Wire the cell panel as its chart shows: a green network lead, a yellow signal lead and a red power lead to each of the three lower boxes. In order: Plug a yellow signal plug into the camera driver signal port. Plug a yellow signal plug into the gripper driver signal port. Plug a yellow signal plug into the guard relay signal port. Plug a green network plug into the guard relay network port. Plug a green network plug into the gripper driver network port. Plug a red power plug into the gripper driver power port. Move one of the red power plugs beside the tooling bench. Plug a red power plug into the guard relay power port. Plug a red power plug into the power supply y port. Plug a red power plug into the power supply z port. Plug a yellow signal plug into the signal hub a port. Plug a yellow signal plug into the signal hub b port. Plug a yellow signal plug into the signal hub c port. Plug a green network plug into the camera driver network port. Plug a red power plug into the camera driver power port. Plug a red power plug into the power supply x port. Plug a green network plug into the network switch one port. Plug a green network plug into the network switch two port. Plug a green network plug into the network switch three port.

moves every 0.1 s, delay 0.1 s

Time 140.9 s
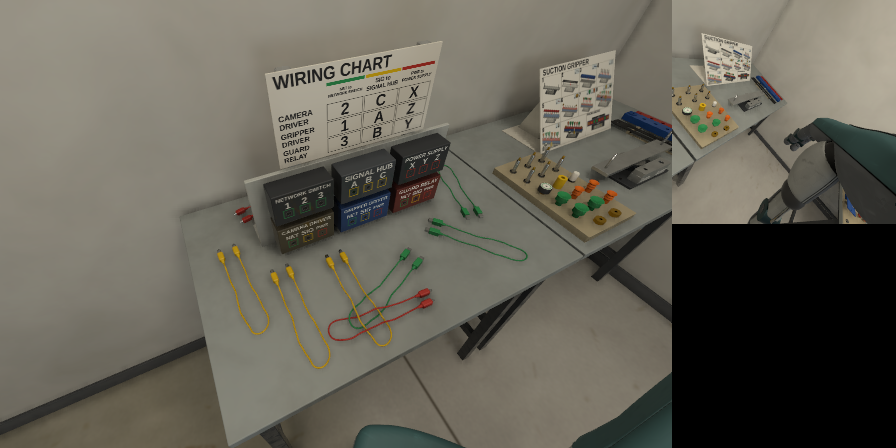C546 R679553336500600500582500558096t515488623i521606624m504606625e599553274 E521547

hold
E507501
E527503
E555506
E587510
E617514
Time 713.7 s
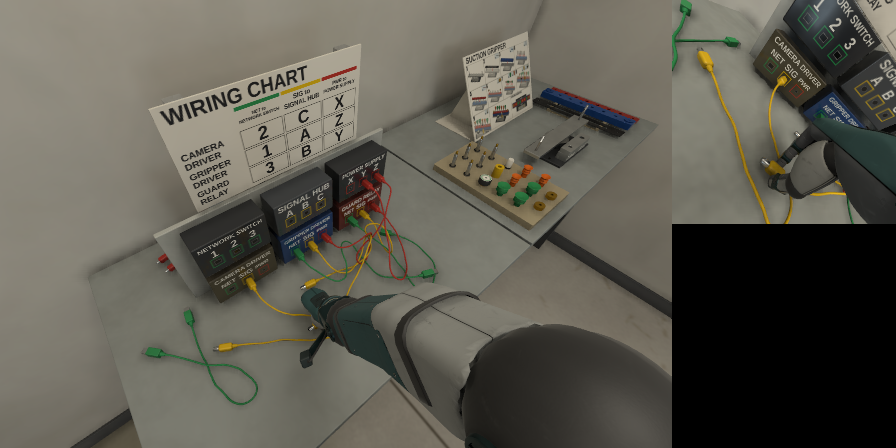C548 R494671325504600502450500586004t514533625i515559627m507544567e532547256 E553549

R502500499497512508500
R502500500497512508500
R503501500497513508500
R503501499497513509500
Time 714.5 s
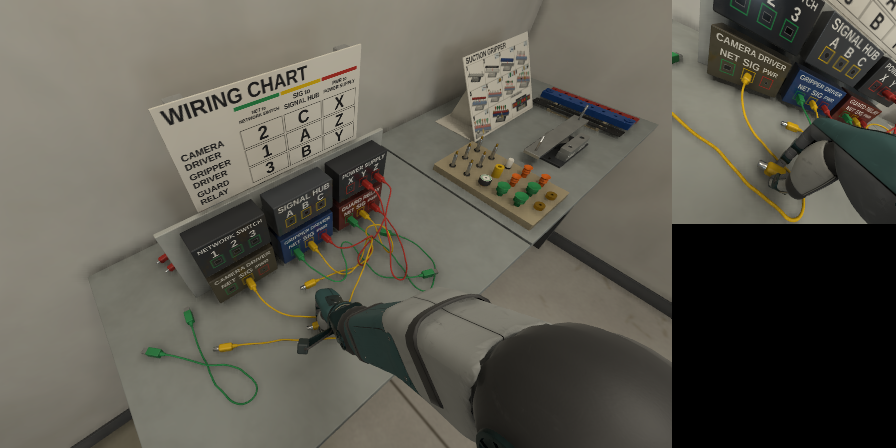C548 R494671325479598497484500599003t514533625i516558626m507544567e534546256 E553549

R503500498499512510500
R503500498500511510500
R502501498500511510500
R502502498500511511500
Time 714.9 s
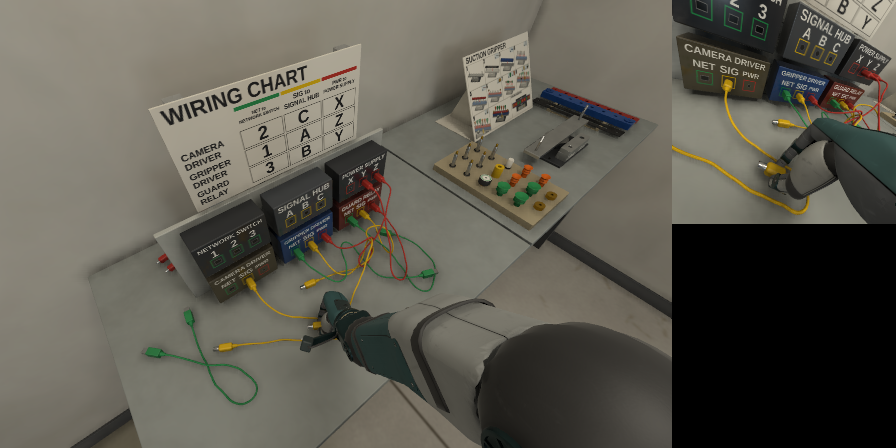C548 R495671324464593501501500600003t514533625i516558626m507544567e534546256 E553549

R503502498501511511500
R503501497502510512500
R503501497503510512500
R503502498503509512500
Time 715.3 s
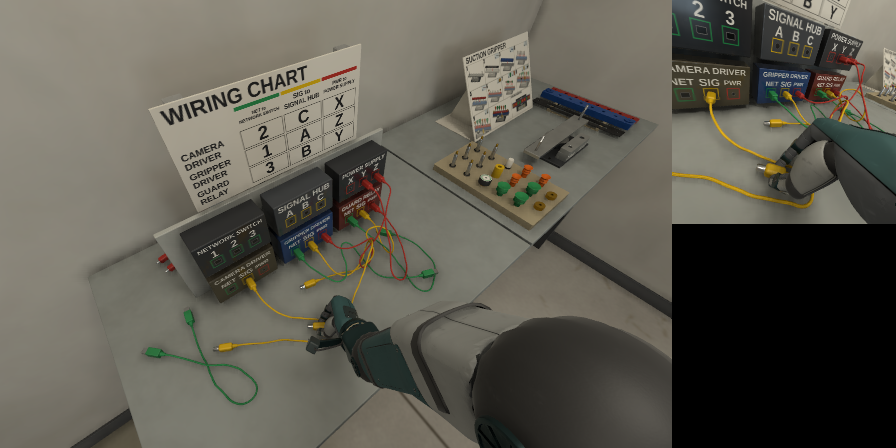C548 R495671323450586508517500599002t514534624i516557626m507544567e534547257 E553549

R503502498503509512500
R502501498503507511500
R502501498502506509500
R501501499502504506500
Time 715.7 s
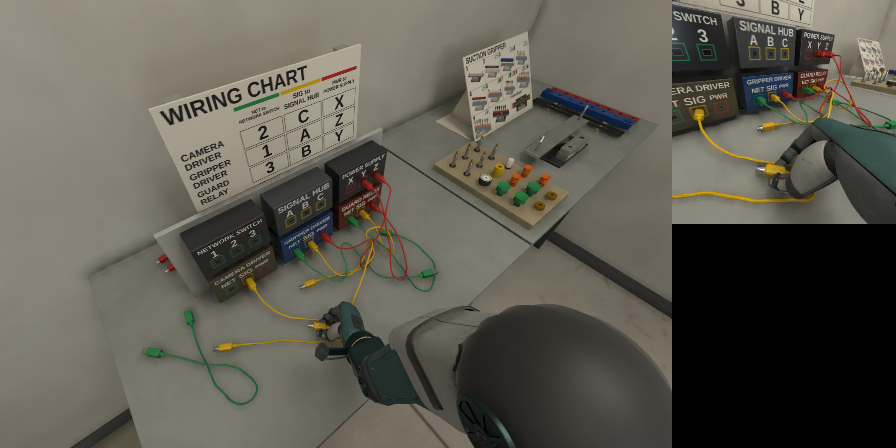C548 R496672323438576519529500596002t514534624i516557626m507544567e533550260 E553549

R501501499501502504500
R500501499501501502500
R500500500
hold
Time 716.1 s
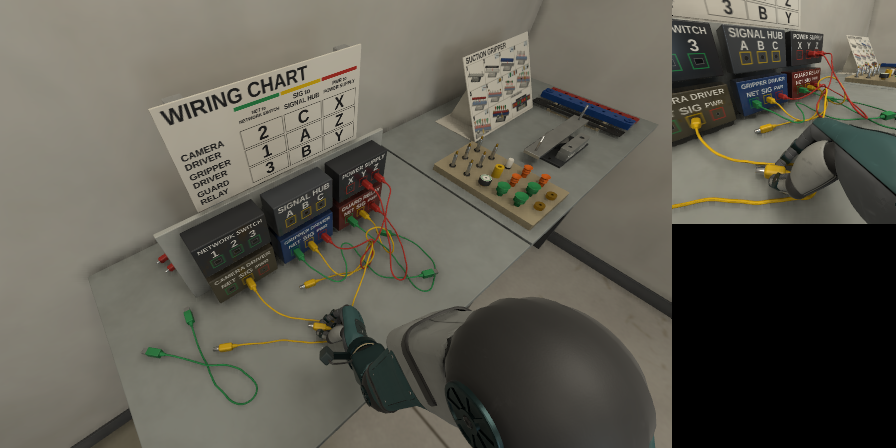C548 R496672323434572523533500595002t514534624i516557626m507544567e532551262 E553549

hold
hold
hold
hold
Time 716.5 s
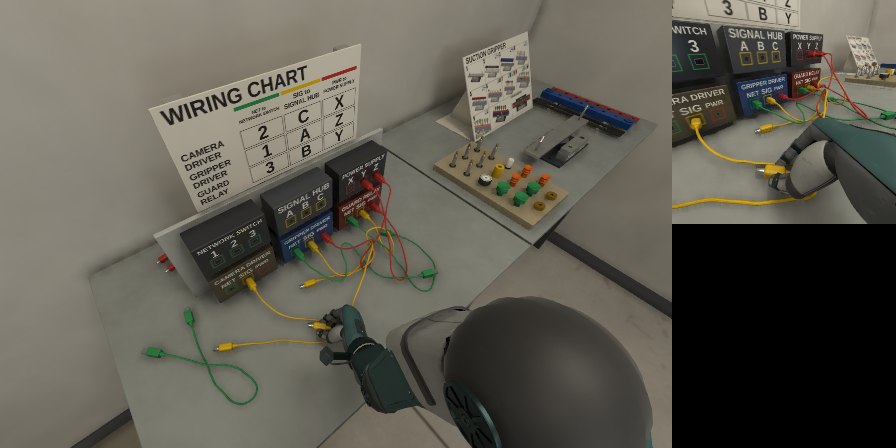C548 R496672323434572523533500595002t514534624i516557626m507544567e532551262 E553549

hold
hold
hold
hold
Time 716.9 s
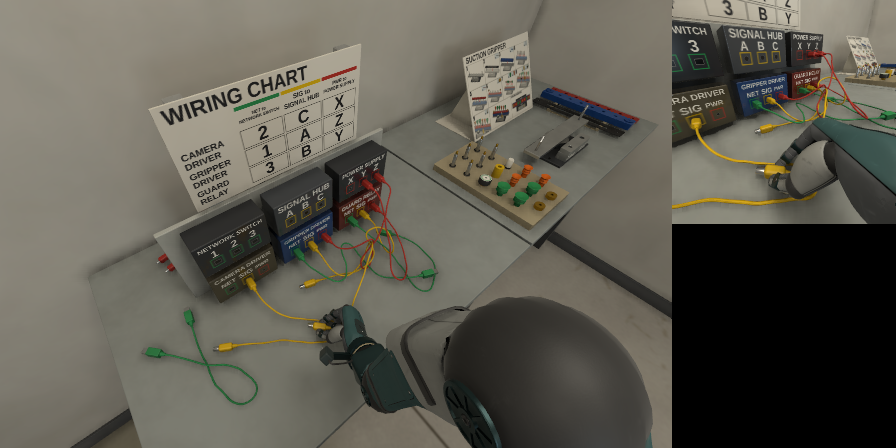C548 R496672323434572523533500595002t514534624i516557626m507544567e532551262 E553549

hold
hold
hold
hold
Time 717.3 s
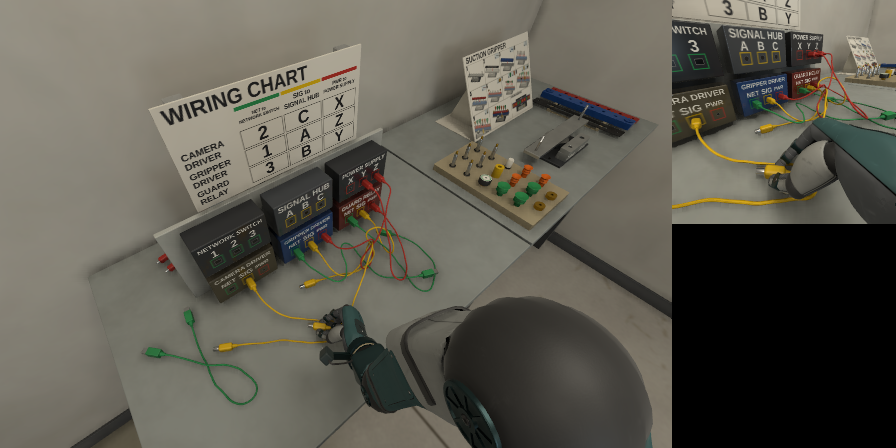C548 R496672323434572523533500595002t514534624i516557626m507544567e532551262 E553549

hold
hold
hold
hold
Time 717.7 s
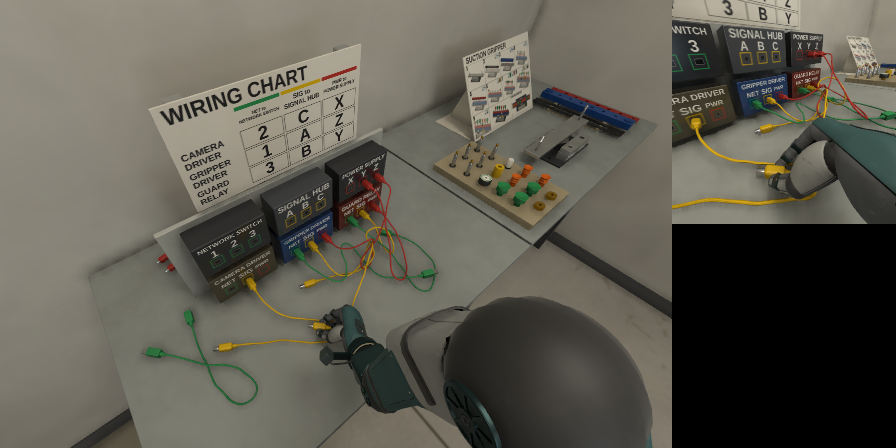C548 R496672323434572523533500595002t514534624i516558626m507544567e532551262 E553549

hold
hold
hold
hold
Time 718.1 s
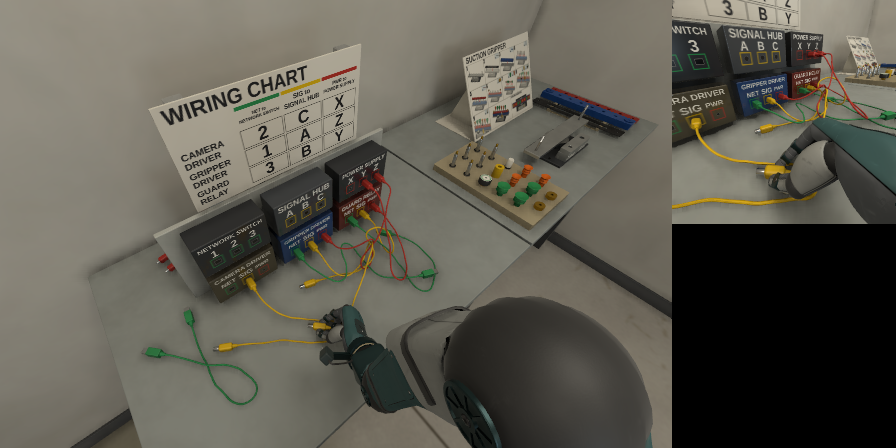C548 R496672323434572523533500595002t514534624i516558626m507544567e532551262 E553549

hold
hold
hold
hold
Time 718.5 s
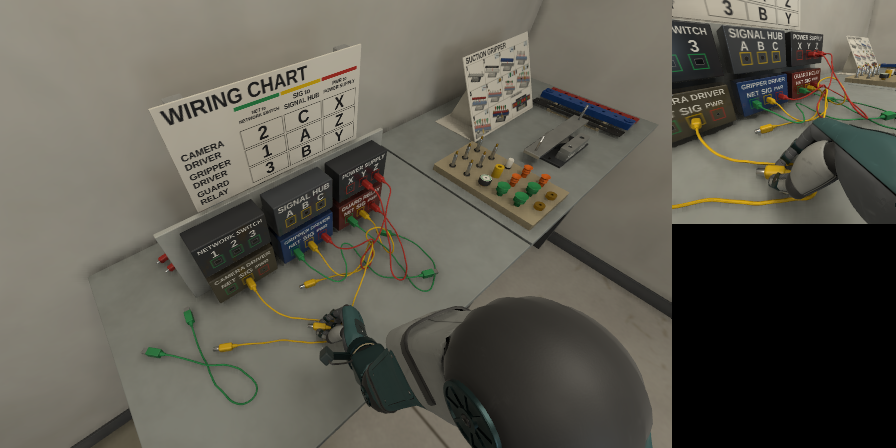C548 R496672323434572523533500595002t514534624i516558626m507544567e532551262 E553549

hold
hold
hold
hold
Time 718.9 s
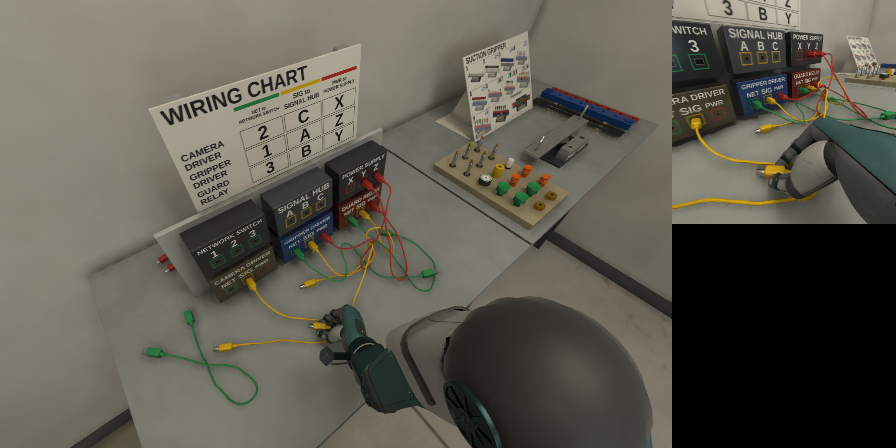C548 R496672323434572523533500595002t514534624i516558626m507544567e532551262 E553549

hold
hold
hold
hold
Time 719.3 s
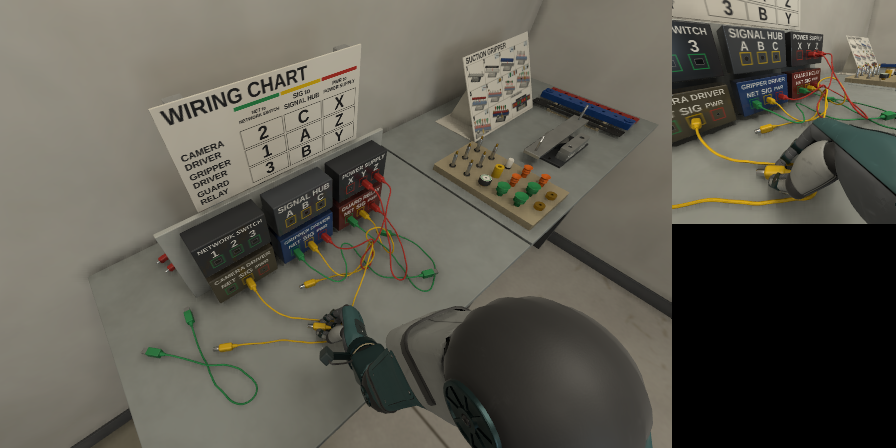C548 R496672323434572523533500595002t514534624i516558626m507544567e532551262 E553549

hold
R501497501
R502495502
R504494505500501500500
R505495508499502500500
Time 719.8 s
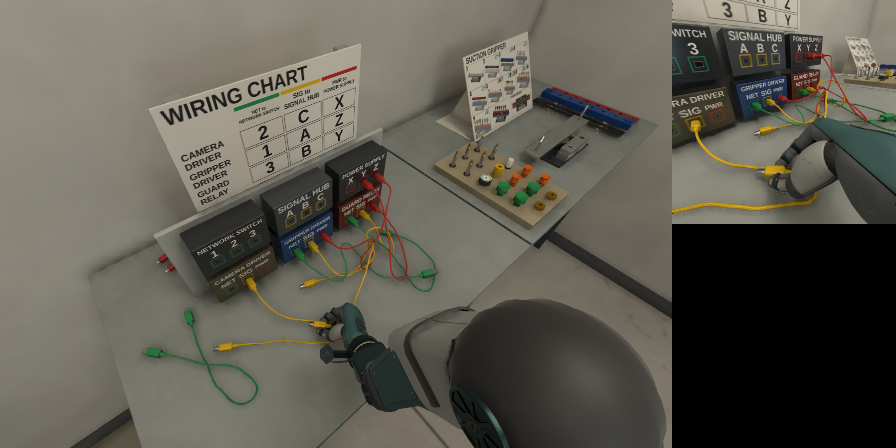C548 R496670323434572523533500594002t514534624i516558626m507544567e533550261 E553549

R507496512500503500500
R509496514500503500500
R510498516500503500500
R509499516500503500500
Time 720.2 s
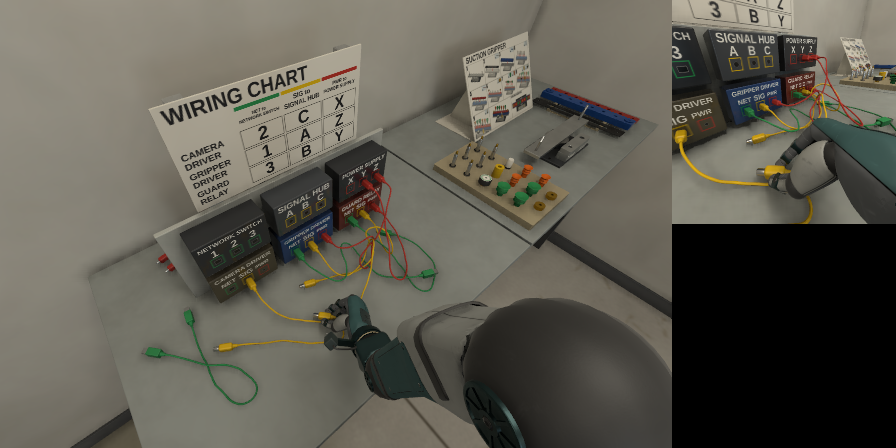C548 R499669329435572525537500593002t514534624i516558626m507544567e535550261 E553549

R508500514500503500500
R508500512500503500500
R507499509
R505500506
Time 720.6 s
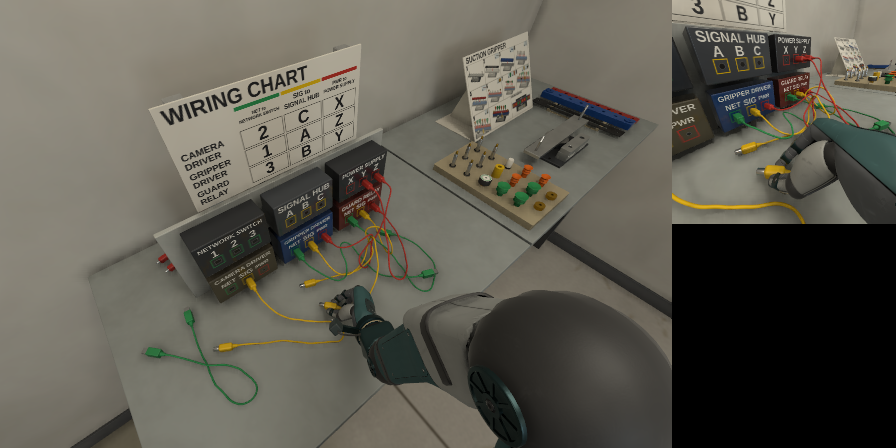C548 R502669334436572528540501592002t514534625i516558626m507544567e536551263 E553549

R503500503500501500500
hold
hold
hold
Rt501509498i501490497
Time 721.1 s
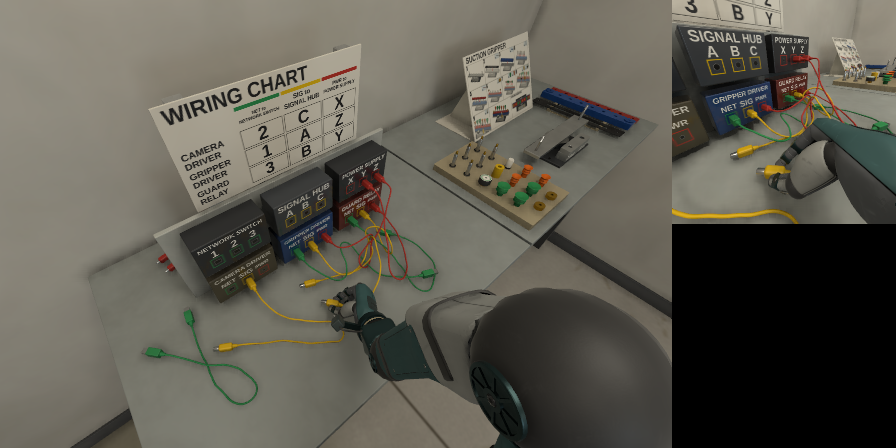C548 R503669335436572528541501591002t514534625i516558626m507544567e537551264 E553549

R500499500t502510497i502489496m500501498
R501495500m500500497
R501491501m500500497
R502486502499501501500t501511497m500501497
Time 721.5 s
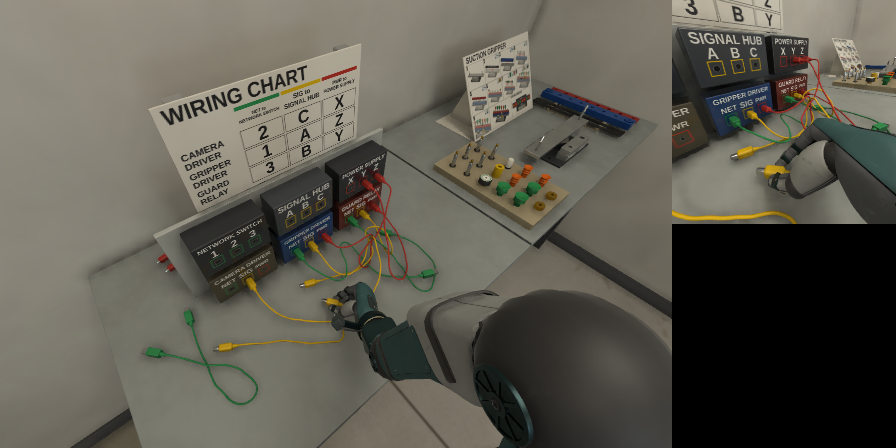C548 R503667336437572528541501591002t515533625i516557626m507544565e537550263 E553549

R503483504498503502500
R504479505494505504500
R504477506490508506500
R503478507488510507500
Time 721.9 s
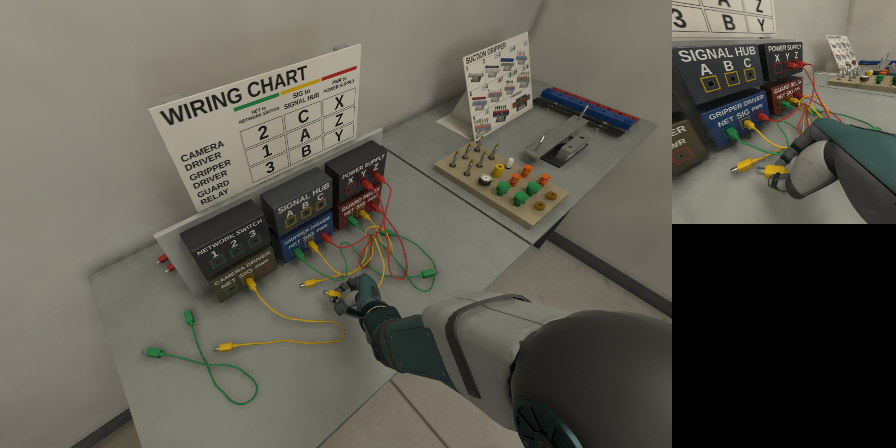C548 R504660337435571528546508588003t514534625i516557626m507545563e540546257 E553549

R501481507488510508500
R500483507488510507500
R499483506488510507500t501513496i502489496
R497483507487510506500t501511497i501491497
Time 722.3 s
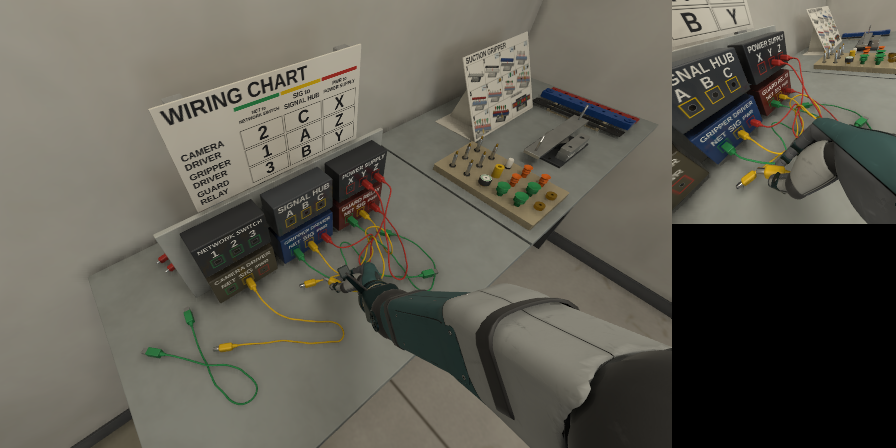C548 R504652340431568525556528578003t514534625i516557626m507545563e542542251 E553549

R494484507487510506500
R493485508487510505500t502512497i502489497
R492486510487510505500t502513496i502487496
R491486511487511504500t502515495i503485494
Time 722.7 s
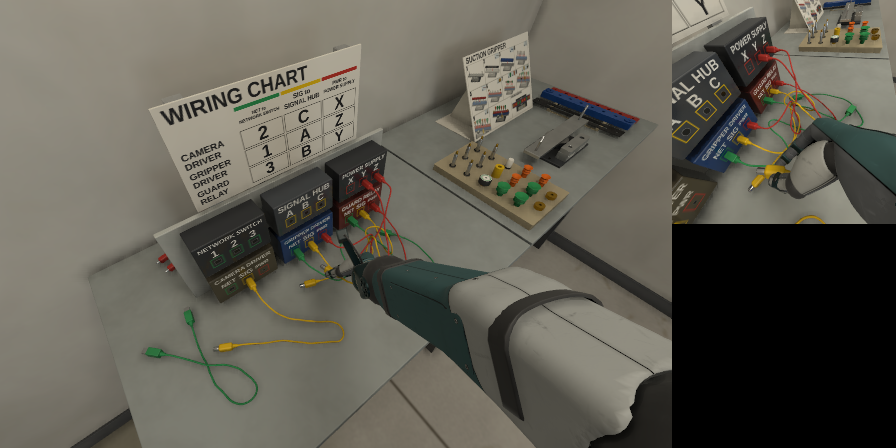C548 R502646343429567523564546562002t514534624i516558626m507545563e543541248 E553549

R490487512487511504500t502516494i503483493
R489487514487511503500t502518494i503482493
R487487515487511502500t502520493i502480492
R486488516487511502500t503520493
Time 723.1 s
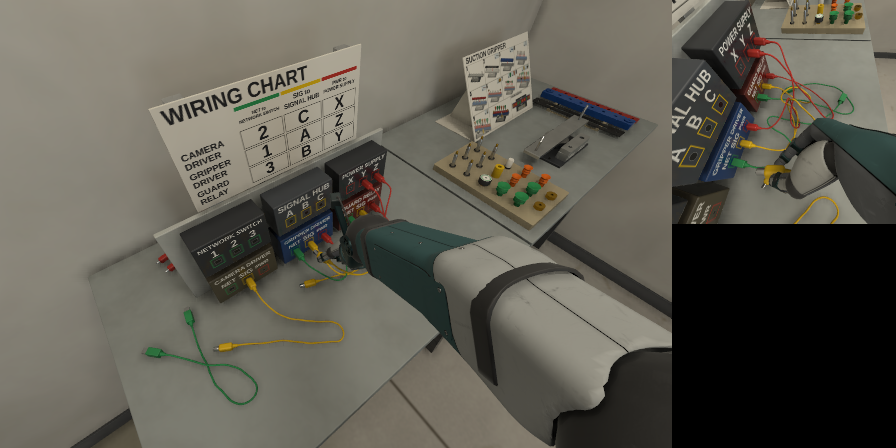C548 R498640348429567522569560540002t514535624i517557626m507545563e541542251 E553549

R485488518488510501500
R483489520491508501500
R481491520494506501500
R482495518497504501500
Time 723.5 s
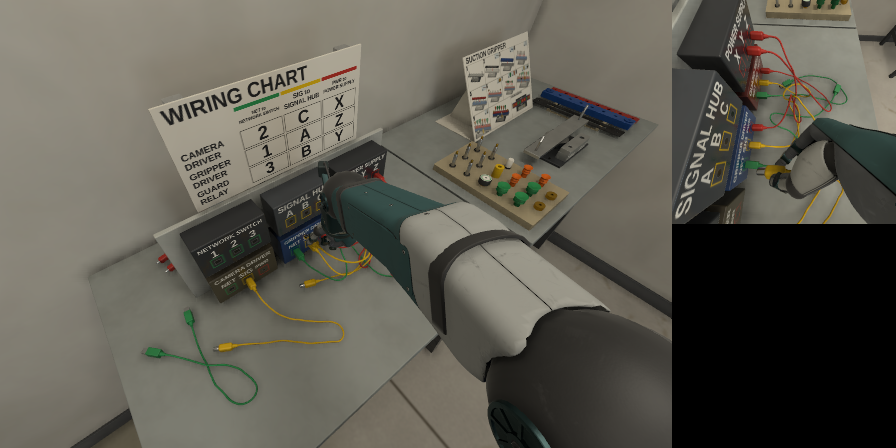C548 R491635356431570520573566521002t513535624i516557626m507545563e537547258 E553549

R485497516
R489499512
R493500508t504517494i503483493
R496500503t504511497i502488496
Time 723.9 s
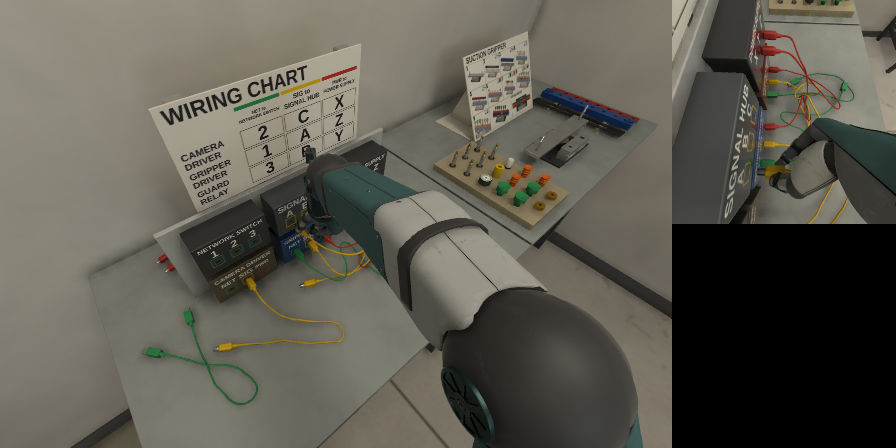C548 R485635362431570521573566518002t513535624i516557626m507545563e533552264 E553549

R499499501t503510498i501490497
hold
hold
R500500500501500500500t502512496i502487495
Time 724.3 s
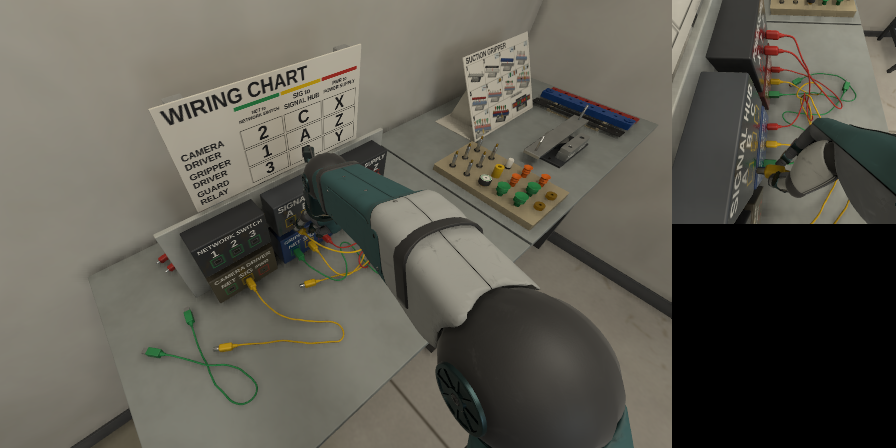C548 R485635363431569521572567518002t515534625i516558626m507545563e532553265 E553549

R500500499502500501500t502518494i503482493
R500500499503501502500t503520493i504480492
R499499499505501502500
R499501499505501503500
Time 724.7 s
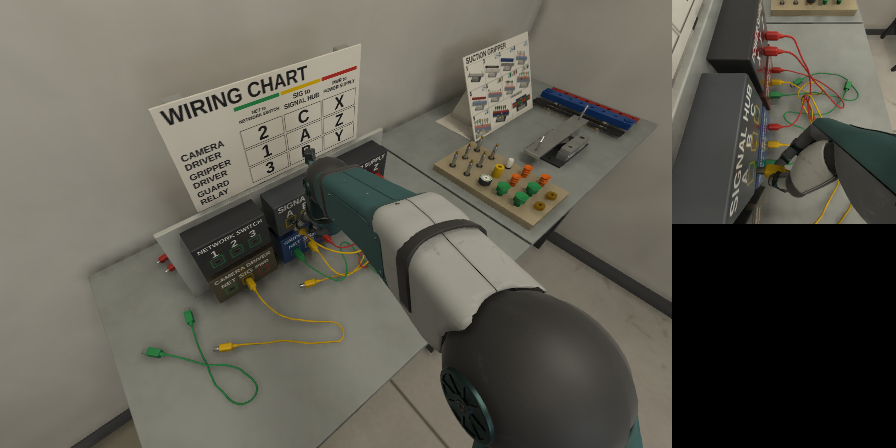C548 R485635363430567524571567520001t514535625i519557626m507545563e533552264 E553549

R499502500506501503500
R499502500506501503500
R499501500505501503500t506519493i498480491
R499500500504501502500
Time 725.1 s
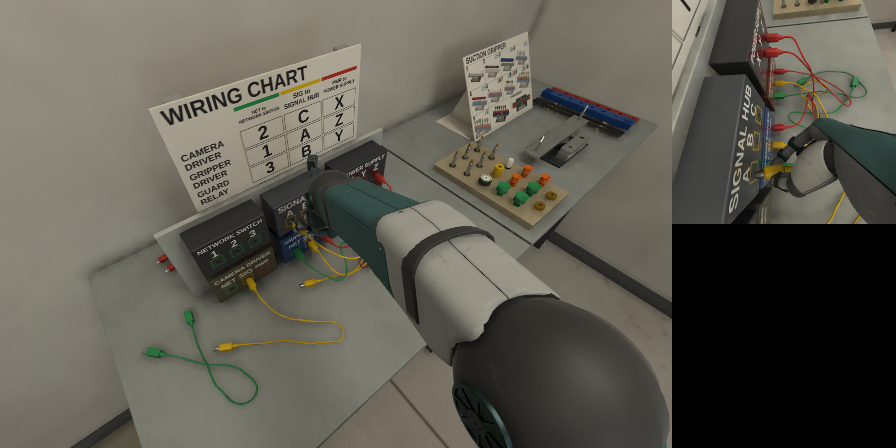C548 R484635363428562530569568524000t512536624i522557626m507545563e533550262 E553549

Rt508519493
R500500500501500501500
hold
hold
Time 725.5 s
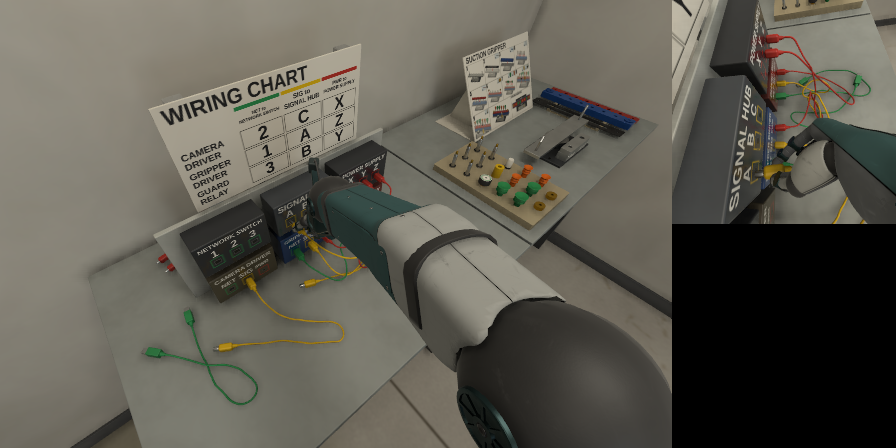C548 R484635363427560532568569526000t513536624i522557626m507545563e534550261 E553549

Rt509519493
R500500500500500500500
R500499500500501500500
R500499500499502501500
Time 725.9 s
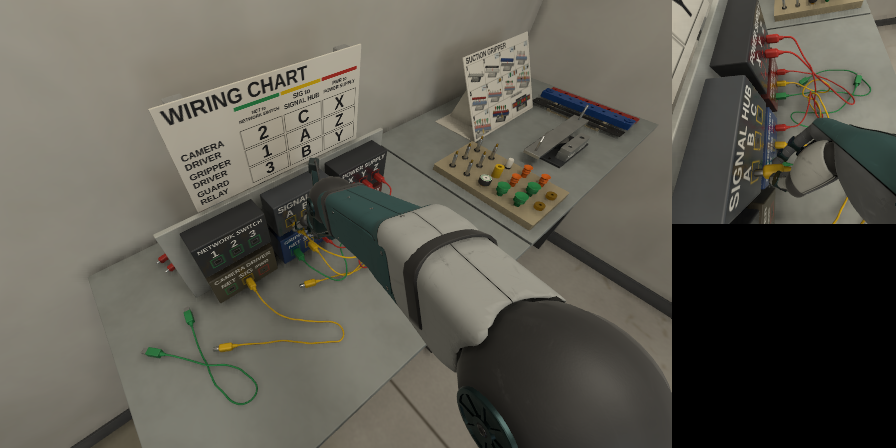C548 R483635363427560532568569526000t515536625i522557626m507545563e534550261 E553549

R500499500498504501500
R500500500497505501500t508520492i498479491
R500500499497506502500
R500500499496507502500
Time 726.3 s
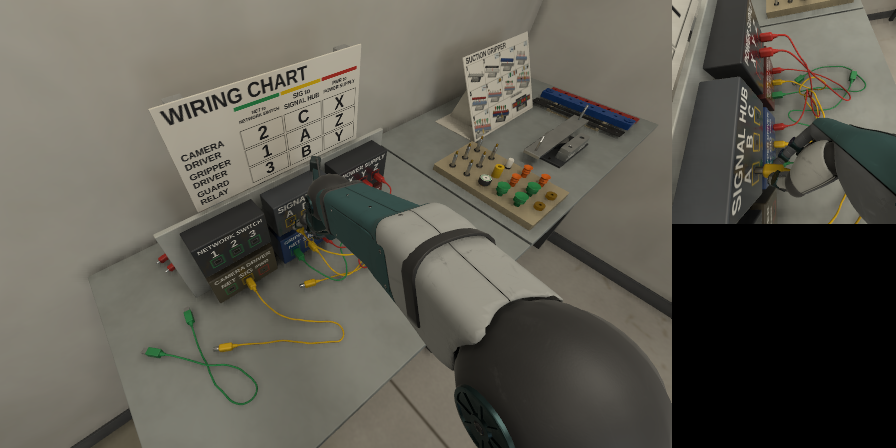C548 R483635363428560535568571520002t518535625i518557626m507545563e533550261 E553549

R500499498496506502500i502482492
R500499499497505501500t499519493i503482493
R500499500498504501500
R500500500498503501500t496518494
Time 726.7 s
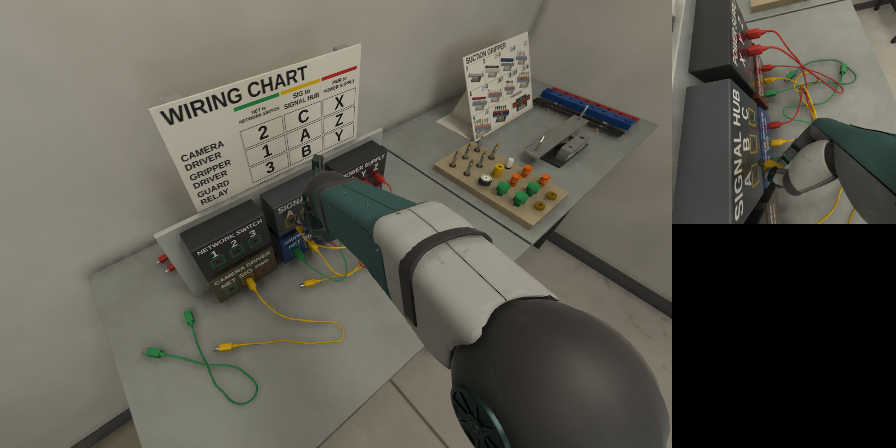C548 R483635363429560538567573511000t524536624i516557626m507545563e533550261 E553549

R500500500
Rt495517494i504480492
hold
hold
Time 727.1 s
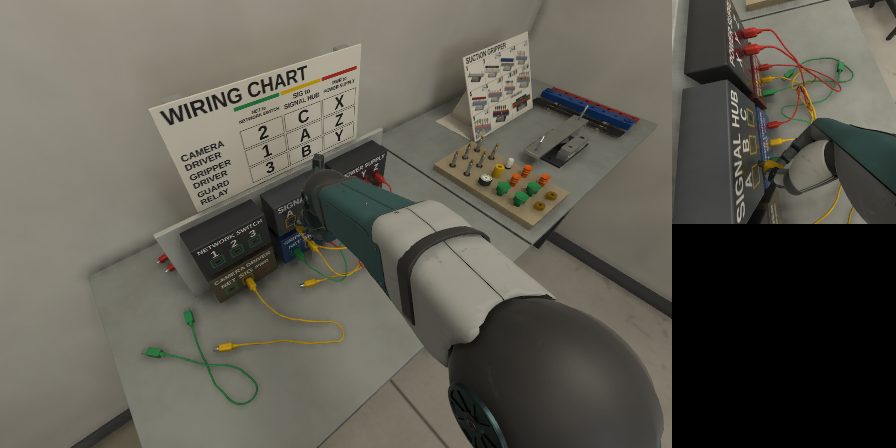C548 R483635363430560539567574508000t522536624i518558626m507545563e533551262 E553549

Rt496518493i500478491
hold
Rt502518493i496478490
Rt509517493i492481490
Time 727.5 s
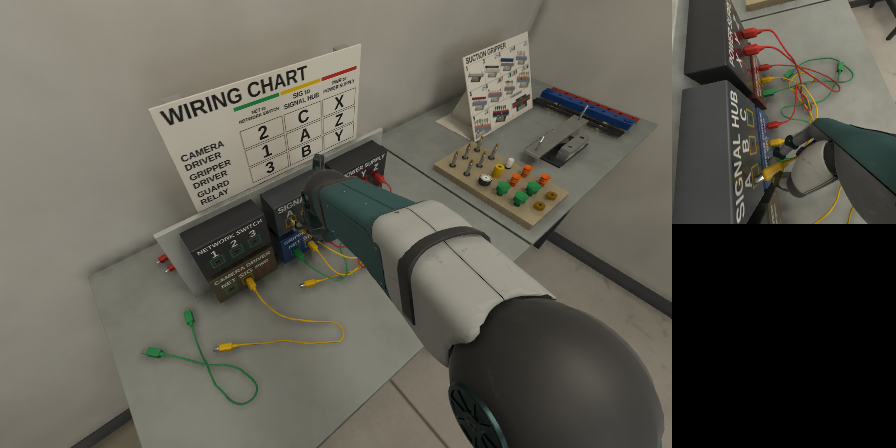C548 R483635363430560539567574508000t510538623i528553625m507545563e533551262 E553549

Rt507516495i492485493
Ri498481492
hold
Rt505519494i504481492
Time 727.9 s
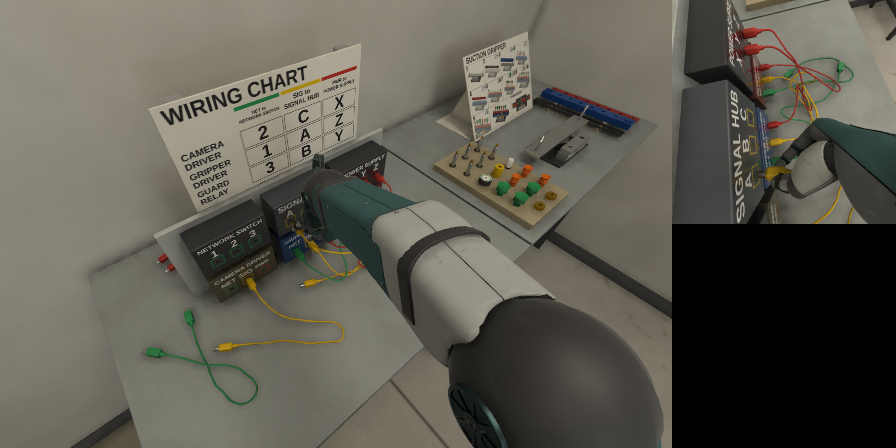C548 R483635363430560539567574508001t510535624i516556626m507545563e533551262 E553549

R501500499t504516495i503484494
R502500497501501501500t502513496i500486495
R503501496t503511497i497490496
R503501495502500501500t504510497
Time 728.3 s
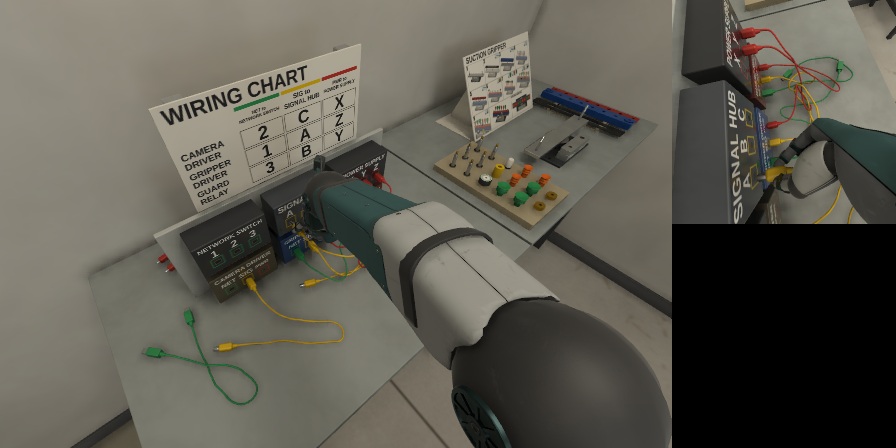C548 R484635362430559540567574508000t507536624i517557626m507545563e533550261 E553549

R504501494502500501500t504510498
R505500493503500501500t505509498
R506501493502500501500i502490497
R505501495502501501500
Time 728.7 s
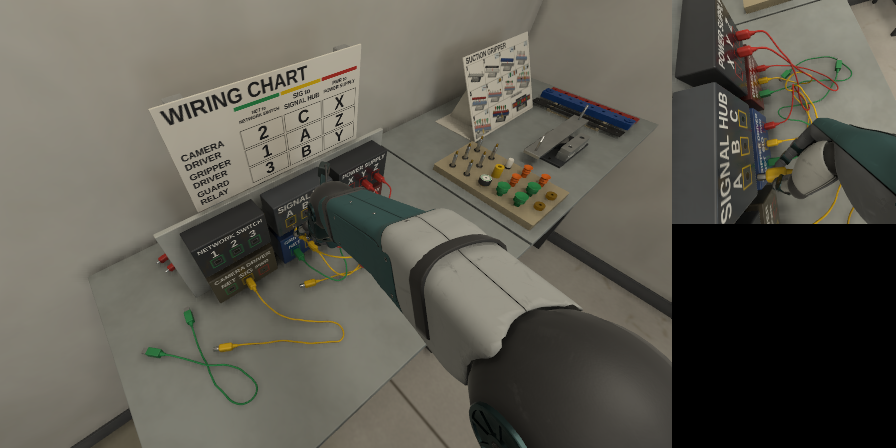C548 R486635360429557541566574511002t508534624i516556626m507545563e534548259 E553549

R504501496i501491497
R503501497501500500500m500500501
R502500498
Rt504509498m500499501
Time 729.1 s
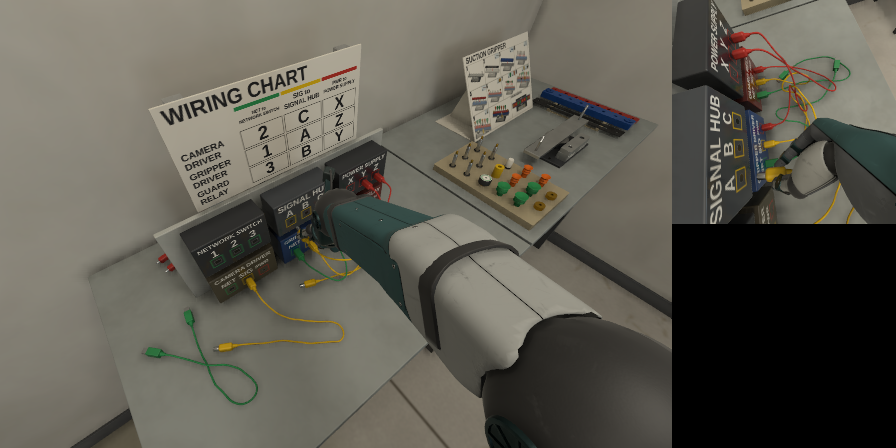C548 R487636359429555543565575512002t508534624i517556626m507545563e535547257 E553549

hold
hold
R502500498502498500500
R504501496503496499500
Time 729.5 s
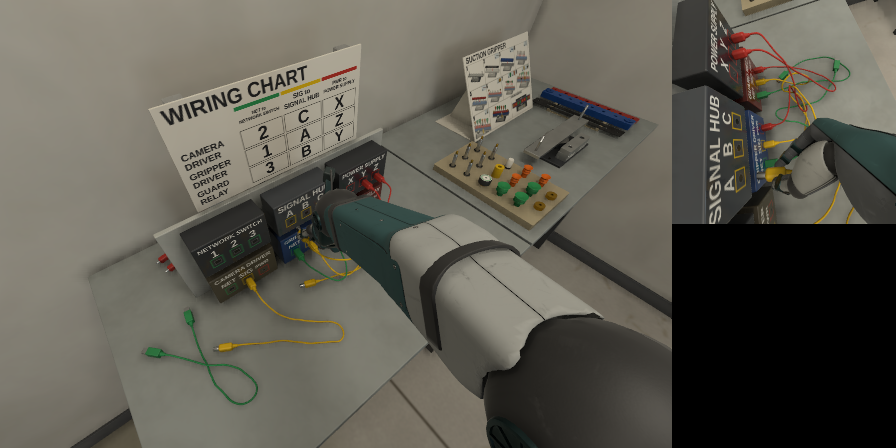C548 R487636359429555543565575512002t509534625i516556626m507544564e536546257 E553549

R507501492504493498500
R509502490506491496500
R511503488508490496500
R513505486509489495500t503510497
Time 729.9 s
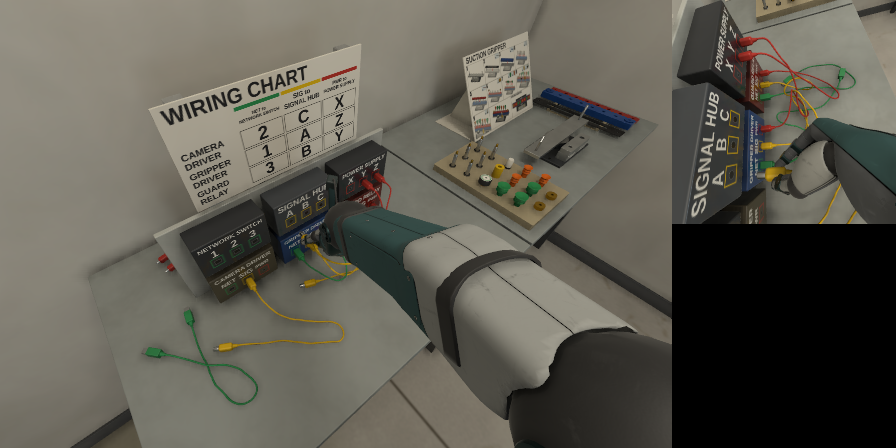C548 R490636355426555539566571525002t509534625i516556626m507544564e537544254 E553549

R513506486509488494500
R512506487509488494500t503512496i502489496
R511507488510489494500t503513496i502488495m500500499
R511508489510489494500t502515496i502486495
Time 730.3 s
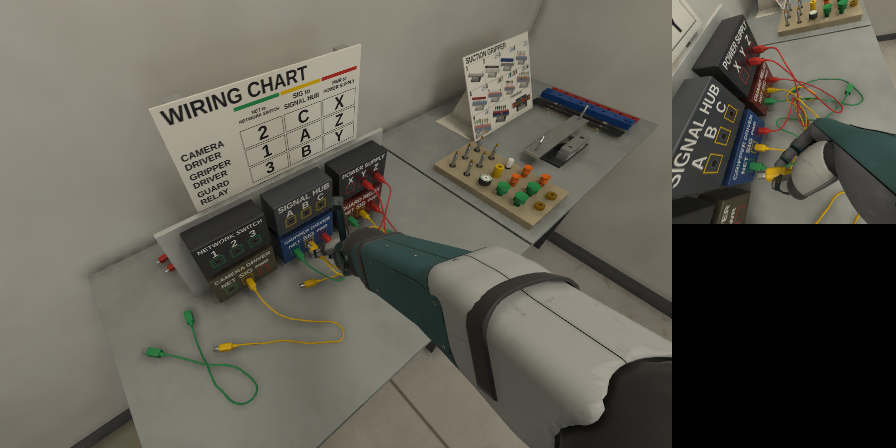C548 R495639349425556534566560545001t509534624i517556626m507544564e540542249 E553549

R511509489510489493500t502516495i502485494m500501499
R510510489510490493500t503517495i502484494
R509513489510490493500t504514496i501486495
R508515488511490493500t506512497i500489496
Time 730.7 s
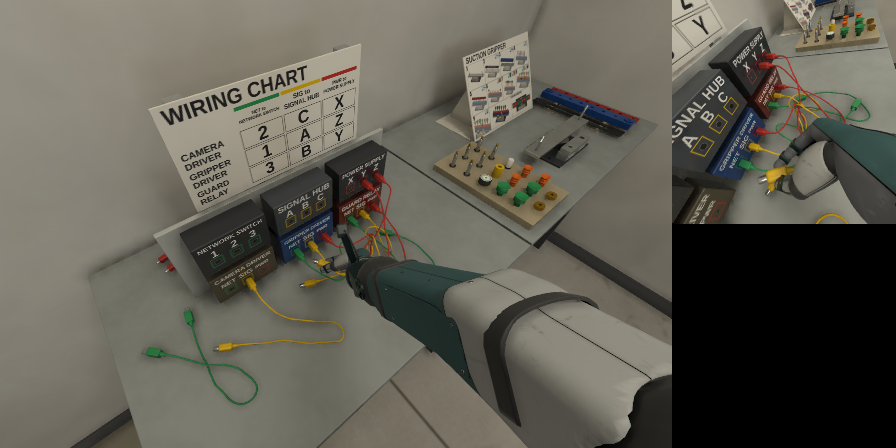C548 R499643345425559531563546563000t505536623i518555626m507545563e542540247 E553549

R508518489511490493500t507513497i501487495
R508520490511491492500t507515496i502485494
R507520490511492492500i503484494
R506520491512492493500t507514496i503486494
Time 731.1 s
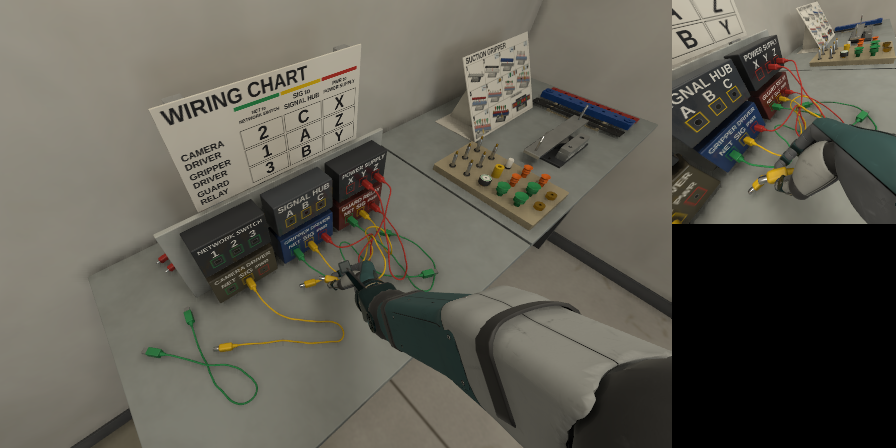C548 R503651340428562531557528577000t504535623i516555626m507545563e542541250 E553549

R504524492512493493500t507516496i503485494
R503526493511493493500t507514496i501488495
R502524495510495495500t507513497i500490496
R502521496509496496500t507511498i499491497
